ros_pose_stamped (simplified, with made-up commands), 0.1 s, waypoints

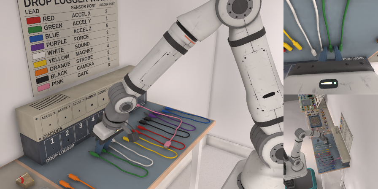R 529 218 835, 42 0 -91, 1 100 0, 23. Camera -14 752 1340, 54 -75 -39, -81 -58 0
pose: {position: {x: 0.5289, y: 0.2176, z: 0.8351}, orientation: {x: 0.005, y: 0.976, z: -0.001, w: 0.217}}
gripper: {position: 0.0227}

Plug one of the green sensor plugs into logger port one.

pose: {position: {x: 0.5290, y: 0.2176, z: 0.8329}, orientation: {x: 0.001, y: 0.975, z: -0.002, w: 0.221}}
gripper: {position: 0.0000}
